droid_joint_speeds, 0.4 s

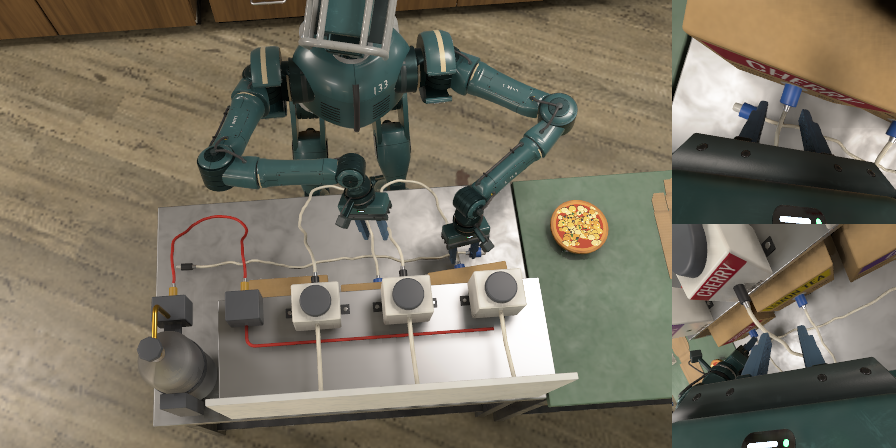R joints 111 23 -87 103 -91 79 -78, 467 11 254, 41 23 -88, -24 -91 -35, 37. L joints 103 55 -109 113 76 -70 71, 491 242 81, 34 1 -94, 17 -98 5, 44. Torso joints 315. Base. Camera 1005 -98 1804, -35 1 -94, 10 100 -2

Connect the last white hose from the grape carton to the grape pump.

[0.26, 0.29, -0.01, 0.70, 0.27, 0.36, 0.95, 0.66, 0.05, -0.01, 0.03, 0.08, -0.03, -0.23, 0.51, 0.60, -0.001, 0.000, 0.000, 0.000]
